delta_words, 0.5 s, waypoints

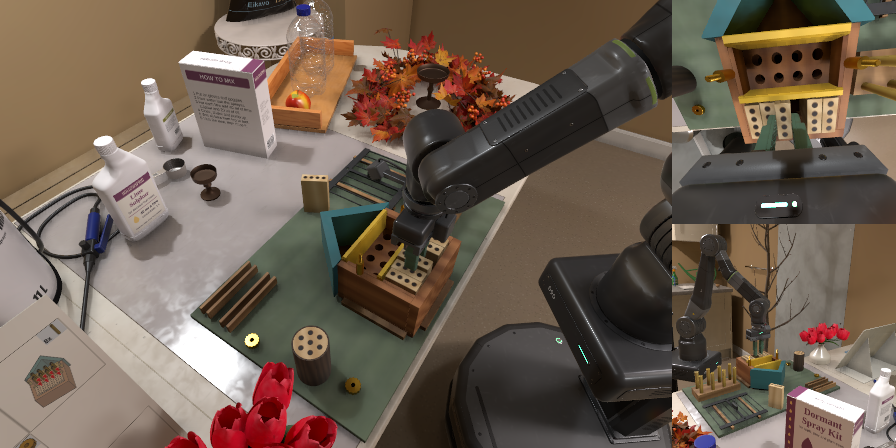R 121 539 431, 0 100 0, 57 0 82, 20. Camera 671, -2 73 69, 100 2 0

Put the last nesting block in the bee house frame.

R left 1 up 1 open 16
